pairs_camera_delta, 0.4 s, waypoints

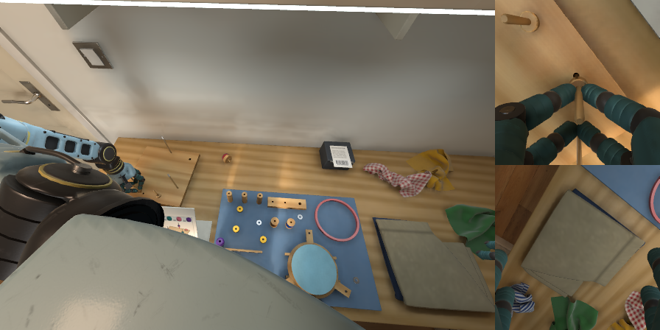R 542 225 362, 0 54 84, -52 -72 46, 112, tips 19 -66 131, 19 66 131, -19 66 131, -19 -66 131. L -451 82 754, 0 54 84, -75 55 -36, 2, tips 19 10 131, 19 -8 131, -19 -7 130, -19 6 130. Base. Head 29 57. Camera 749, 0 -54 -84

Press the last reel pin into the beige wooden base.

R: position x=+0 y=+0 z=+0 rotation rx=+0.1 ry=+0.0 rz=+0.0 index index_x=+0 index_y=+0 index_z=+0 ring ring_x=+0 ring_y=+0 ring_z=+0 | L: position x=+0 y=+3 z=+8 rotation rx=-0.1 ry=+0.4 rz=-0.3 grip=-2 thumb thumb_x=+0 thumb_y=-4 thumb_z=-1 index index_x=+0 index_y=+5 index_z=-2 middle middle_x=+0 middle_y=+4 middle_z=-2 ring ring_x=+0 ring_y=-4 ring_z=-2 | base forward=+0 left=+0 turn_left=+0.0 | head pan=+0.0 tilt=-0.1
